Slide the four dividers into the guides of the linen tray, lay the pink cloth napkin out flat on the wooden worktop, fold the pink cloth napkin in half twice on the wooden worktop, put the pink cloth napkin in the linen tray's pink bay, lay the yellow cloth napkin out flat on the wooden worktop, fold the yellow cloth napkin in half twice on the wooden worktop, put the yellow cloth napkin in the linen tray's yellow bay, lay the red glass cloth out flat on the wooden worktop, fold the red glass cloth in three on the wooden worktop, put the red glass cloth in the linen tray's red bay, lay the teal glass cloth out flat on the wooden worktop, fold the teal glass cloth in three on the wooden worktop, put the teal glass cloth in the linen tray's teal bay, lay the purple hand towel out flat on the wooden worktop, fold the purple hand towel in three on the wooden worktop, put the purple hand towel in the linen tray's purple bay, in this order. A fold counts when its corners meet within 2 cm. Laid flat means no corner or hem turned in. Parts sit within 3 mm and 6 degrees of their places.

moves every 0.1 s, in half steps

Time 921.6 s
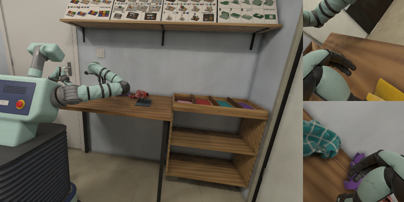C515 R396550563503597525514475596033t513516605i518562605m503562605e452542497 L342569537514599495409515540061t513498605i518424605m503424606e263577547

L502496496
hold
hold
hold
L490492503500496500500i500501500
L483486510500494500500t500499500m500501500
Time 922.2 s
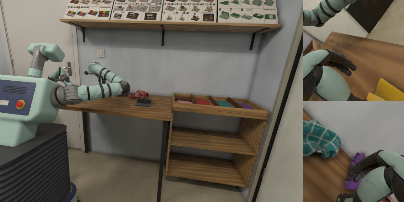C515 R396550563503597525514475596033t513516605i518562605m503562605e452542497 L342569537513599495409514539061t513498605i518424605m503424606e262576547

L480484515500490500500t500495500i500502500
L478484517500488500500t500498500
L476482519500488500500t500496500i500503500m501502499e482496498
L474482521500486500500t500491500i500507500m501504499
L472488521498490496500t500499500i500501500m500501500
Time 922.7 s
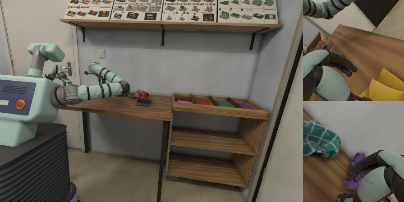C515 R396550563503597525514475596033t513516605i518562605m503562605e452542497 L336565543514599496405515527049t513490605i518429605m504427605e256574547

L470494522497494492500t500494500i500504500m500503500
L468500522499494492500t500503500i500499500m500501500
L469504524499494492500t500501500i500501500m500502500
L470504522499496492500
L472502519499496492500m500500501
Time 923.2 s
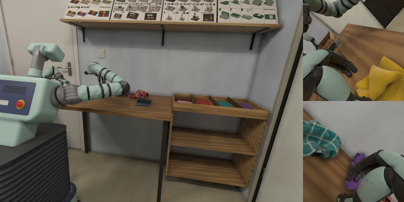C515 R396550563503597525514475596033t513516605i518562605m503562605e452542497 L328565549522597495405522523049t513491605i518430606m504429605e248578543

L476500517497496492500m500501500
L481500512e495518491
L491500507500498498500e501512494
hold
hold
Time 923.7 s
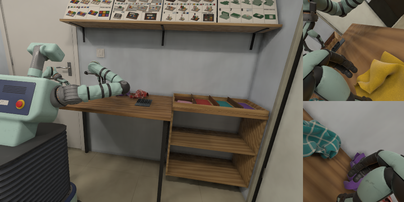C515 R396550563503597525514475596033t513516605i518562605m503562605e452542497 L325566552526596495406527520049t513491605i518430606m504430605e246581541

hold
L501498494502506502500t500501500i500499500m500499500
L503500490502510504500t500503500i500497500m500497500
L507500489503516506500
L509502489503520506500t500503500m500497500
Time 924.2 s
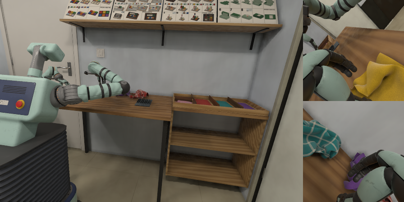C515 R396550563503597525514475596033t513516605i518562605m503562605e452542497 L326567551523597494407524528053t513493605i518428606m504428605e247580542

L508502487503522506500t500503500i500497500m500497500
L508504487505524505500t500503500i500497500m500497500
L510504487505522505500t500504500i500496500m500497500
L510504487503522508500m500497500
L508502487505524507500t500504500i500496500m500496500
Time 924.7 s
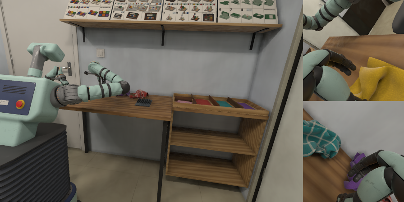C515 R396550563503597525514475596033t513516605i518562605m503562605e452542497 L328569548515599493414517548062t513498605i518423606m504423605e252576545

L508502485505522505500t500504500e525494509
L508504485503522506500t500504500i500496500m500496500
L508504487503522506500t500503500i500497500m500497500
L508504487505522505500t500504500i500497500m500496500
L507508487505522505500i500497500m500497500
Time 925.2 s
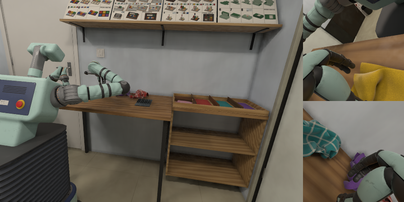C515 R396550563503597525514475596033t513516605i518562605m503562605e452542497 L331570544508599494426510566073t512504605i518418606m503418605e257573548

L505512489503516506500
L503516492502510504500
L501520494502504502500m500499500
L500522496502500502500
L500520498
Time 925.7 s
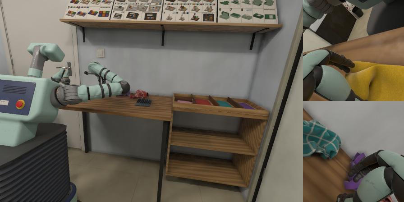C515 R396550563503597525514475596033t513516605i518562605m503562605e452542497 L332577543504600496431506572077t512506605i518415606m503416605e259575547

L500514498
L500506498
hold
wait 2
L500496496m500501500
L501496494t500495501i500503501m500502500
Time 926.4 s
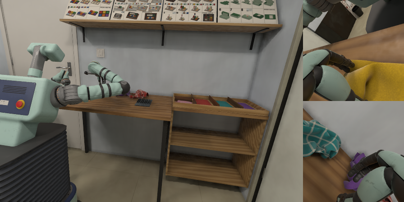C515 R396550563503597525514475596033t513516605i518562605m503562605e452542497 L332578543504600496431506572077t512505605i518415606m503416605e259576547

L503496494t500499500i500501500
L503496494t500494499i500506499m500505500
L505496491t500496499i500508499m500505500
L505496491t500496499i500509499m500507500
L505498491502500500500t500496500i500505500
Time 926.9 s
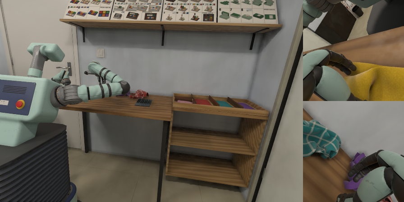C515 R396550563503597525514475596033t513516605i518562605m503562605e452542497 L333578541504600496431505572061t513498604i518426605m503423605e260576547

L505498491t500493500i500506500m500507500
L503496492i500506500m500507500e510506499
L503494492500500502500t500493500i500507500m500507500e510504499
L503496494t500490500i500505500m500510500
L505496493502500502500t500489500i500505500m500507500
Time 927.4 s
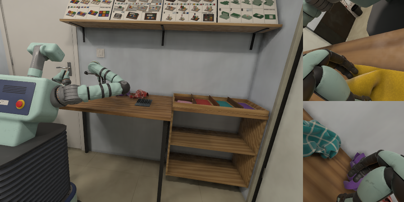C515 R396550563503597525514475596033t513516605i518562605m503562605e452542497 L335578539503600497431504572040t513487605i518435605m504435605e262577547

L503496494t500491500i500505500m500505500
L501496494t500497500i500505500m500505500
Li500501500m500501500
L500498498t501492498i500505499m500503499
Lt501484496i500510498m500505499
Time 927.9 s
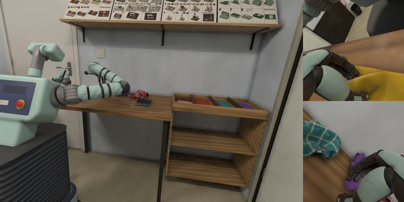C515 R396550563503597525514475596033t513516605i518562605m503562605e452542497 L336578539502600498431503572024t513478604i518441605m504440605e263576547

Lt502481494i500513497m500507498
Lt501486496m500506499
Lt500496499i500504499
Lt499504502i500499501
Lt499506503i500498502m500500501
Lm500500501
L500496498
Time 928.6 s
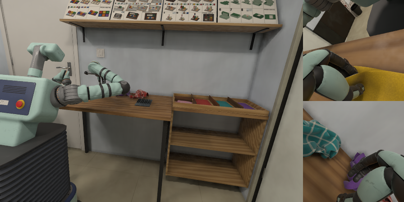C515 R396550563503597525514475596033t513516605i518562605m503562605e452542497 L336578539502600498431503572008t513469602i518449604m504447604e263576547

L505490493502500500500t500504501i500497500m500499500
L508486487502500502500t500506501i500496500m500498500
L508482485502496502500t499513502i500490501m500491501
L508476485502494500500t499507501i500496501m500497501
L505470489498488498500t500509501i500493501m500493501
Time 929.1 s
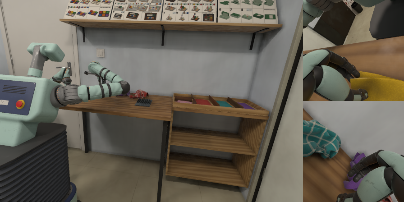C515 R396550563503597525514475596033t513516605i518562605m503562605e452542497 L338574536502600500429501571025t512479604i518442605m504441605e265573548

L499466494496484497500t500502500i500499500m500499500
L492468501495482495500t500507500i500493500m500494500
L487474506495482493500t500507500i500493500m500493500
L479478513497482492500
L476482517497484492500e475512493
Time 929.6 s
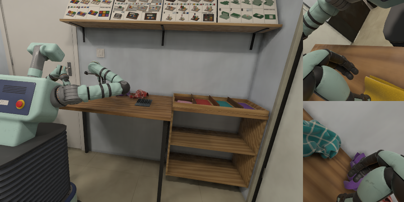C515 R396550563503597525514475596033t513516605i518562605m503562605e452542497 L336567537507600496419508558041t512487605i518434606m503433606e260571549

L474484519497484492500
L472486519497484492500
L472486517497484494500
L472486517495482495500
L472486519495482493500
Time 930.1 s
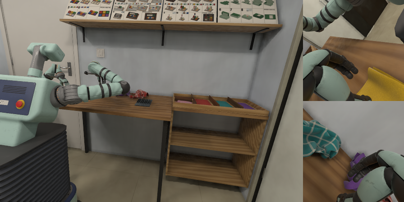C515 R396550563503597525514475596033t513516605i518562605m503562605e452542497 L329564543515599495411515543043t512488605i518433606m503432606e252573546

L472488521497484492500
L470488522497484494500
L472488521497484494500e478512488
L474488519497484492500
L476490517497484492500
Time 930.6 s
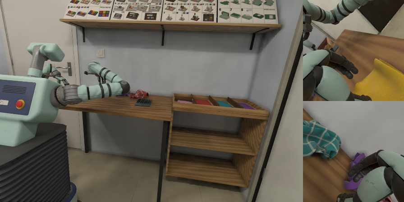C515 R396550563503597525514475596033t513516605i518562605m503562605e452542497 L322561549523597494407523528043t512488605i518433606m503432606e244576543

L480490515497486494500
L483490510500490498500
hold
L498496500500498500500
hold
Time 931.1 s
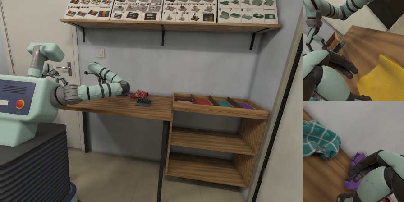C515 R396550563503597525514475596033t513516605i518562605m503562605e452542497 L318560552526597495406526521043t512488605i518433606m503432606e241576541

L498498498
L500498498
L508502501500500504500
L519506504501500508500
L525508507504498514500
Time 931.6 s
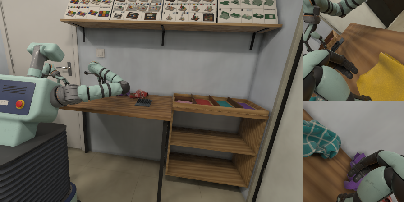C515 R396550563504597525514475596033t513516605i518562605m503562605e452542497 L321561553521598495405522520043t512488605i518433606m503432606e242575542

L529508507504498518500
L533510508504498520500
L535512508504498518500
L535512508504498518500e542484517
L533510508504496520500e542482517
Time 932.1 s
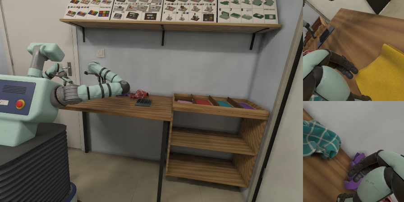C515 R396550563504597525514475596033t513516605i518562605m503562605e452542497 L330565556503600499402503519043t512488605i518433606m503432606e251568548

L533512508506498519500
L533518506506500519500
L529520507505500522500
L525522505504500520500
L519526504
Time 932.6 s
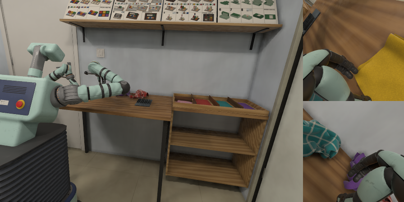C515 R396550563503597525514475596033t513516605i518562605m503562605e452542497 L338572558484599503403483518043t512488605i518433606m503432606e262562551

L512526501502500502500
L504524500
L502520498
L500510498
L498502498
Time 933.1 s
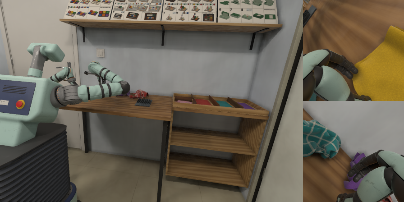C515 R396550563503597525514475596033t513516605i518562605m503562605e452542497 L339577559483599503403483518043t512489605i518433606m503432606e263566550

hold
hold
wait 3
L498500498
hold
L498500500
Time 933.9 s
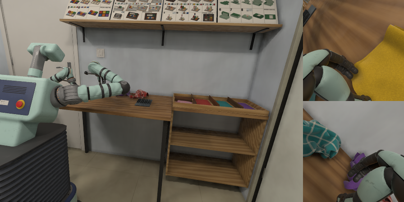C515 R396550563503597525514475596033t513516605i518562605m503562605e452542497 L339578559484599503403483518043t512489605i518433606m503432606e263567550

L496502500
L496502498500498500500
L498500498
L498500498
L498502498
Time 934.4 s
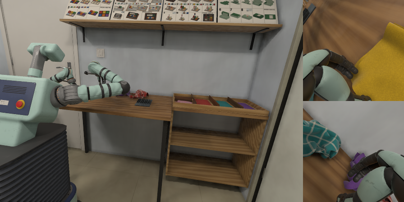C515 R396550563503597525514475596033t513516605i518562605m503562605e452542497 L339579559483599503403483517043t512489605i518433606m503432606e262567550

L498502500
hold
L498500498
Le506510497
L498498498
hold
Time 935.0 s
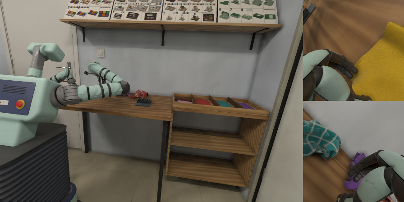C515 R396550563503597525514475596033t513516605i518562605m503562605e452542497 L339580559484599503403483517043t512489605i518433606m503432606e263568550

hold
hold
hold
hold
Li500499499m500500499
hold
hold
hold
Lm500500501
Li500500501
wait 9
L498488498
L498478496m500500499
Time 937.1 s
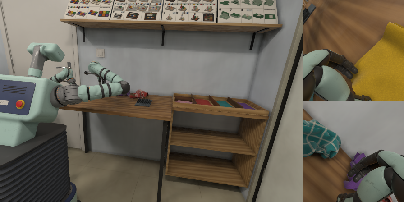C515 R396550563503597525514475596033t513516605i518562605m503562605e452542497 L339579559484599503403483517044t513489605i518432605m503432606e263568550

L496470497
L491468495
L481474492
L473480489m500500501
L465488490
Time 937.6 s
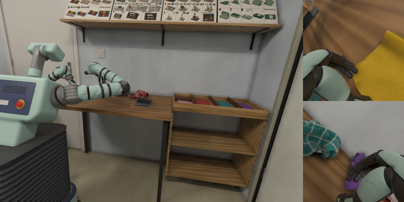C515 R396550563503597525514475596033t513516605i518562605m503562605e452542497 L336573558483599504403483517044t513489605i518432606m503432605e259562551

L460492489
L460494487500500498500
L460496487
L460496487
L460496487498498500500
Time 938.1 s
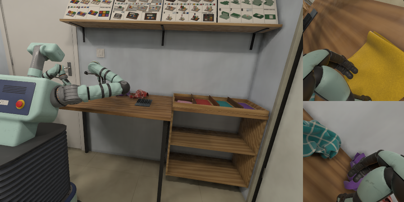C515 R396550563503597525514475596033t513516605i518562605m503562605e452542497 L324572555485599504403484517044t513489605i518432606m503432606e248562548

L460496489498498498500
L461496491
L461496491
L460494489500500500500
L467496490e474508487
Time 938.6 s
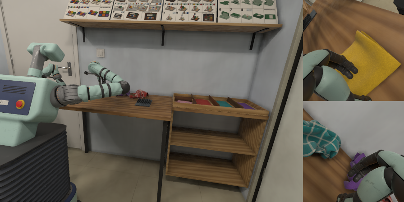C515 R396550563503597525514475596033t513516605i518562605m503562605e452542497 L314571552486599503402486516044t513489605i518432606m503432606e237562544

L477496491
L487496495
hold
L500498498
hold
hold
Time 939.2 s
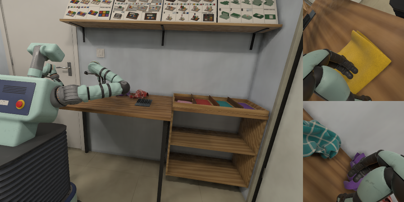C515 R396550563503597525514475596033t513516605i518562605m503562605e452542497 L310571551486599503402486516044t513489605i518432606m503432606e235563542

L500500498500500498500
L500504498500498496500
L500510498499498494500
L500512498499500494500
L500514498499500494500
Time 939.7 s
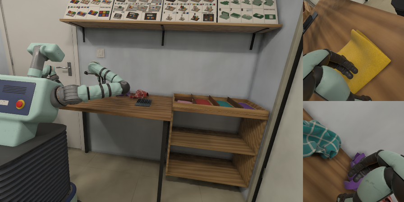C515 R396550563503597525514475596033t513516605i518562605m503562605e452542497 L311574551490599502402490516044t513489605i518432606m503432606e234566541

L502514498499500494500
L500510498499500494500
L498506498
L500502498500500498500
L500498498
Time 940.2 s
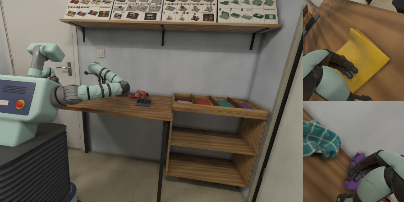C515 R396550563503597525514475596033t513516605i518562605m503562605e452542497 L311577551494600501401494516044t513489605i518432606m503432606e233571539

hold
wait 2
L500498498
L500502498
hold
L500502498
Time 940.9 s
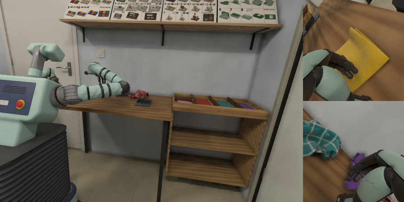C515 R396550563503597525514475596033t513516605i518562605m503562605e452542497 L311577551494600501401494516044t513489605i518432606m503432606e233571539

L498502496
L498502496
L500502498
L500502498
L500502498
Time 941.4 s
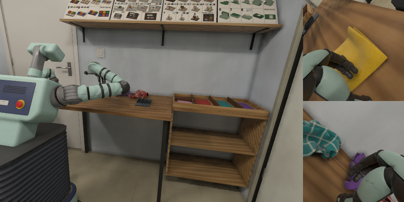C515 R396550563503597525514475596033t513516605i518562605m503562605e452542497 L311579551494600501401494516044t513489605i518432606m503432606e233572539

L500502498
L500502498
L500502498
L500502500
L498502500
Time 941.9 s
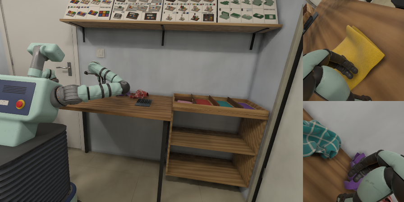C515 R396550563503597525514475596033t513516605i518562605m503562605e452542497 L311580551494600501401494516044t513489605i518432606m504433606e233573538

hold
L500496498
hold
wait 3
Lm500500499
L498498498
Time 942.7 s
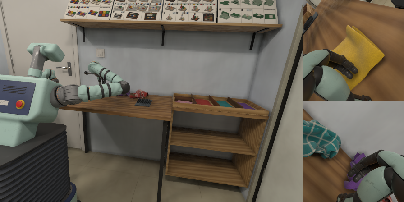C515 R396550563503597525514475596033t513516605i518562605m503562605e452542497 L311580551494600501401494516044t513489605i518432606m504433605e233573538

L496498498
L492500499
L488500499500500498500m500500501
L484500500i500501500
L482500502500500498500
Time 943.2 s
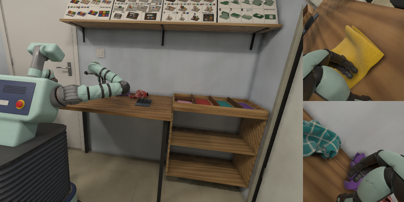C515 R396550563503597525514475596033t513516605i518562605m503562605e452542497 L308580551495600501401495516044t513489605i518432605m504432605e230574537

L482500502
L482500500500500498500
L482500500
L482500502500500498500i500502500
L482500502500500498500
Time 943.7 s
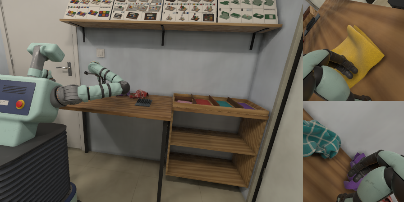C515 R396550563503597525514475596033t513516605i518562605m503562605e452542497 L304580552498600501401498516044t513489605i518432606m504432605e226575533

L480498502500500498500
L482500500
L482500500500500498500
L482500500i500501499
L482498502500500498500m500500499
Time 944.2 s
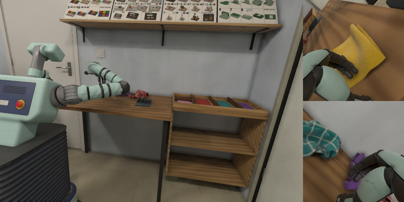C515 R396550563503597525514475596033t513516605i518562605m503562605e452542497 L299581553500600501401500516043t513489605i518433605m504432605e223575530

L482500502
L482500500500502498500i500499501
L484498500i500499501
L484498500500500498500
L482500500m500501501
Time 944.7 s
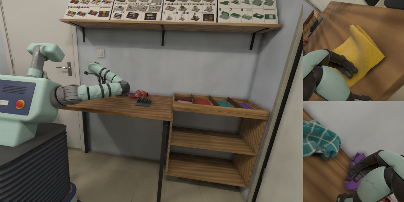C515 R396550563503597525514475596033t513516605i518562605m503562605e452542497 L295581553502600500401502517044t513489605i518432606m504432605e219576527

L486500500500500498500m500500501
L490498501
hold
Lm500501500
hold
hold
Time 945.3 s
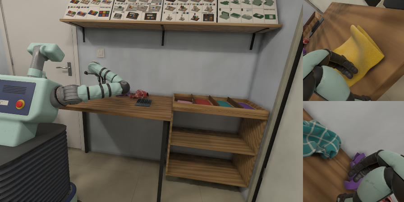C515 R396550563503597525514475596033t513516605i518562605m503562605e452542497 L293581554504600500401504517044t513489605i518432606m504432605e218576525

L498500498500500498500i500501499
L494500499499500494500
L492502499497500488500
L492502499496500484500
L490500497498500482500
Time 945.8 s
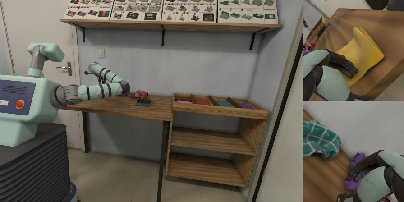C515 R396550563503597525514475596033t513516605i518562605m503562605e452542497 L291582554514599498402514517044t513489605i518433605m504432605e217580522

L488502497498498480500i500500501
L488502499496498480500
L490502499496500482500
L492504499498500482500
L492504499498500480500
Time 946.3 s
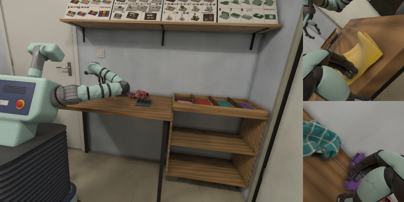C515 R396550563503597525514475596033t513516605i518562605m503562605e452542497 L289583554530595496406531515043t513489605i518432606m504433605e217588515

L492504497496500480500
L492504497496500480500
L492506499498500480500
L492506499498500482500
L492504499498500482500
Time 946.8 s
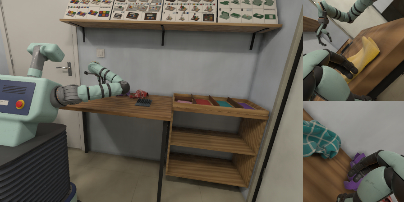C515 R396550563503597525514475596033t513516605i518562605m503562605e452542497 L287585554549587493414550514043t513489605i518433606m504433605e218596509

L494504499498500480500
L494506499496502480500
L494506499496502480500
L492504499498500480500
L490504497498500482500
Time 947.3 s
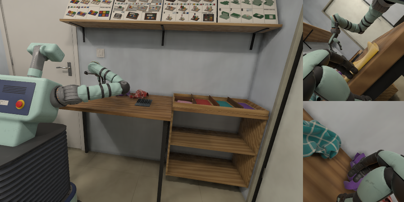C515 R396550563503597525514475596033t513516605i518562605m503562605e452542497 L285586554565575490426566512043t513489605i518433606m504433605e222603504

L490506497496500482500
L490504499496500482500
L490504499498500484500
L492504499499500488500
L494500499499500492500
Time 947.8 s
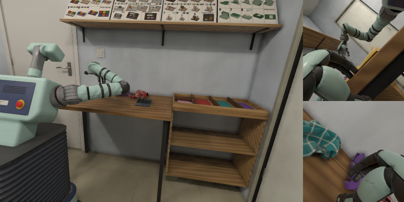C515 R396550563503597525514475596033t513516605i518562605m503562605e452542497 L283588554575565488436576510044t513489605i518432606m504432605e224607500

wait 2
L500498498i500501499
hold
L500494498t500502500i500499500m500499500
L502488500500502502500i500499500
L504484502501506506500t500505500i500496500m500496500
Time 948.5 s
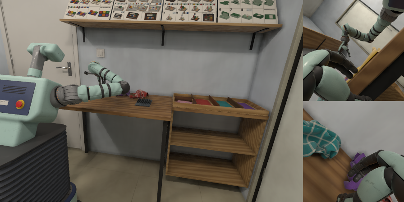C515 R395550563503597525514475596033t513516605i518562605m503562605e452542497 L283587554575565487436576511046t512490605i518431605m504431605e224607501

L506480501501510508500
L510482499501510506500t500505500i500495500m500495500
L516486498503506506500m500497500
L520492500502504504500t500503500i500497500m500497500
L520494500502504504500
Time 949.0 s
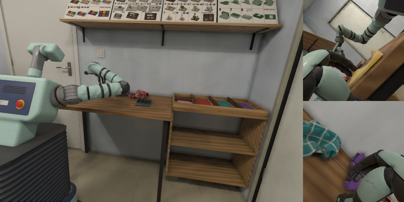C515 R396550563504597525514475596033t513516605i518562605m503562605e452542497 L286584555570569483433572516057t512496605i518426605m503426605e223603507

L518500498500504504500t500502500i500498500m500498500
L516504498
L512506499
L508508497
L502506498
